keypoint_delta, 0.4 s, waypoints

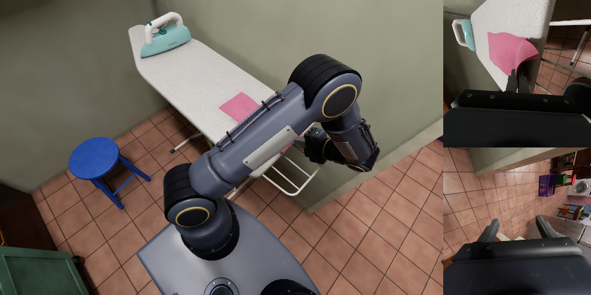R 560 526 25, 49 73 47, 53 -68 50, 80. L 253 617 393, -56 57 60, 39 82 -42, 3. Camera 1535, 0 86 51, 100 0 0

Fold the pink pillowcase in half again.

R500500500 L482463519515520485516531484
